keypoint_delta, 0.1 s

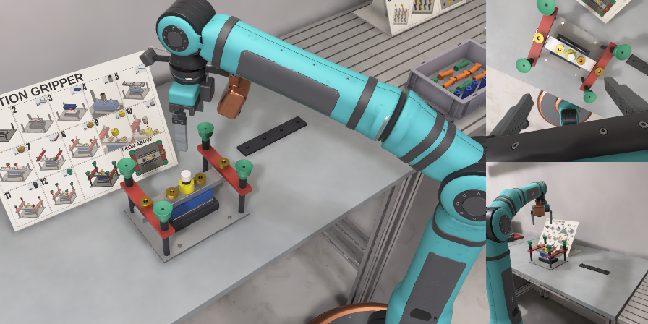R -72 728 810, 0 100 0, 20 0 98, 110. Base. Camera 1031, 3 72 70, 100 -4 0

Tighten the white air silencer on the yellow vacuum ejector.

R501493499501500500500501500
